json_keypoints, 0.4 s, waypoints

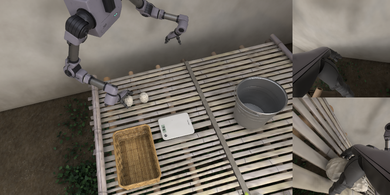R 211 -204 39, 40 20 -89, -45 89 0, 96, tips 15 -9 124, 26 103 125, 5 102 126, -16 103 122, -39 97 106. L 297 469 102, 7 6 -100, 99 -10 7, 96, tips 15 12 123, 26 -105 124, 5 -106 125, -16 -106 122, -40 -102 103. Base. Camera 900 -866 1322, -36 47 -81, 87 47 -12
{"right": {"points": [162.5, -228.6, 145.5, 237.4, -255.7, 38.7, 184.7, -152.4, 38.5], "thumb": [15.3, -9.4, 123.7], "index": [25.7, 103.0, 125.2], "middle": [5.0, 102.4, 125.5], "ring": [-15.8, 103.1, 122.2], "little": [-38.6, 96.8, 105.9]}, "left": {"points": [288.5, 461.5, 221.1, 354.9, 463.1, 105.6, 239.8, 474.6, 97.8], "thumb": [15.0, 12.0, 123.1], "index": [25.9, -105.4, 124.4], "middle": [5.0, -106.2, 125.3], "ring": [-16.1, -106.4, 121.7], "little": [-39.7, -102.0, 103.2]}, "base": [0.0, 0.0, 0.000]}

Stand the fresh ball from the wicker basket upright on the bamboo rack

{"right": {"points": [152.2, -232.8, 175.7, 227.1, -259.9, 68.8, 174.4, -156.6, 68.7], "thumb": [15.5, -9.5, 123.6], "index": [25.8, 102.9, 125.2], "middle": [5.0, 102.6, 125.5], "ring": [-16.1, 103.3, 122.1], "little": [-39.0, 99.4, 104.7]}, "left": {"points": [288.5, 461.5, 221.2, 355.0, 463.1, 105.7, 239.8, 474.7, 97.9]}}
